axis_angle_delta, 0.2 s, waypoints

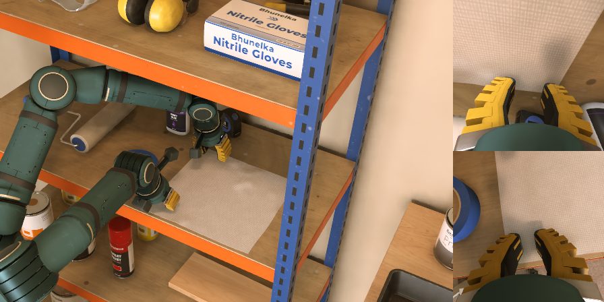R 253 525 979, 1 53 -85, 100 -2 0, 19. L 262 746 975, 1 31 -95, -100 3 0, 37. Camera 859 -380 2006, -35 70 -63, 88 47 4

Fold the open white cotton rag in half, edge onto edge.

right position: 3.8 -0.3 1.0; rotation: -0.50 0.16 0.85 0.9; gripper: 4.0
left position: 3.7 -0.1 1.1; rotation: -0.11 0.11 0.99 0.7; gripper: 4.0
